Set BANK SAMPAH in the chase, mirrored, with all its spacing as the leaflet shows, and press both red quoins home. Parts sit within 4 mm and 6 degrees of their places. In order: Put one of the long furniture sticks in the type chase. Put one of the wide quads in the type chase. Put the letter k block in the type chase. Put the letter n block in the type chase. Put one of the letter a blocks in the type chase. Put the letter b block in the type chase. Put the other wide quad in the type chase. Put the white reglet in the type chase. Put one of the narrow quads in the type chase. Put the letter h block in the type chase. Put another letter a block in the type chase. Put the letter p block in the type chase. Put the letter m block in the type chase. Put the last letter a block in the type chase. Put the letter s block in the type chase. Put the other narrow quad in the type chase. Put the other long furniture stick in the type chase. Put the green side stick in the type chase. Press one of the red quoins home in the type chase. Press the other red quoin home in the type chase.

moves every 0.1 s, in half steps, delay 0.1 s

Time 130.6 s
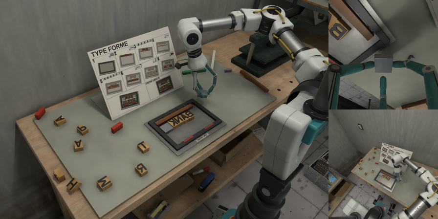C542 R559693494534594501543484589037t500473699i524515699m483510698e618618520

R487502465500470500500t500506499i493491498
hold
Rt500505499i495492498m499500500
Rt500505499i496492498m498501500
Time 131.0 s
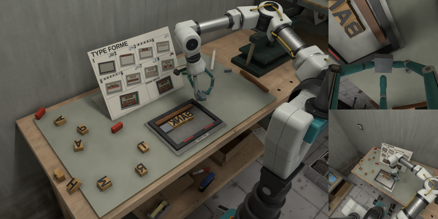C542 R556693489534594506528483595036t500473699i523515700m484509697e613613517

Rt500504500i497493499m498501501
hold
R497496490500492500500t500507499i493492498m501499500
R490498475500478500500t500506499i494494498m501500500
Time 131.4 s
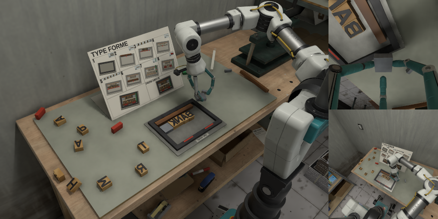C542 R557693490534594506528484595039t500472700i525514700m482510698e613613517

R485498462500464500500t500504499i495495498m499501500
R482498454500456500500t500503499i496496499m497502501
R482498452502454500500
R482498452500454500500t500502499i497497499m497501500
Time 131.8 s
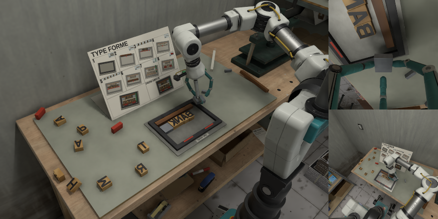C542 R554693485532594513509484598040t500472700i525515700m481511699e609613516

R482500456500458500500t500503499i496496499m499500500
R486504460500462500500t500504499i494495498m502499499
R489512469500472500500t500508498i490492497m507497498
R494520477500482500500t500509498i489491497m507496498
